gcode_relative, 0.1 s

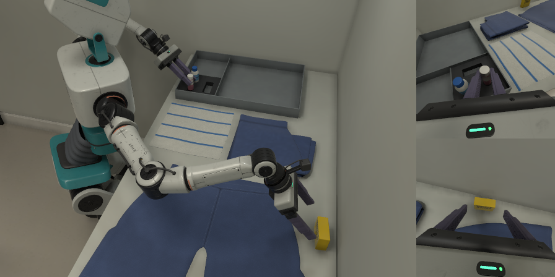R 456 -773 106, 49 -34 -80, -57 -82 0, 109. L 439 53 73, 46 -67 -58, -83 -57 0, 26. Base. Camera -79 -1203 1009, 31 65 -69, 90 -43 1

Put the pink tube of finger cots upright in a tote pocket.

T2 G91 G1 X0.1 Y0.1 Z-2.2 A0.0 B0.0 C0.0 S21.6
